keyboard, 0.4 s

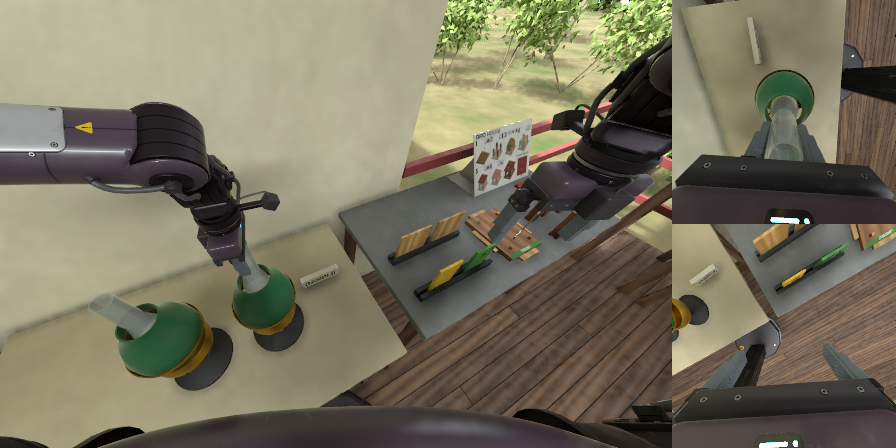R 320 280 232, 0 100 0, 100 0 3, 110. L -194 406 260, 0 100 0, 26 0 -97, 38. Base. Head -2 48. Camera 798, 0 74 67, 100 0 0

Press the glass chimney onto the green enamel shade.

L> f17 x10
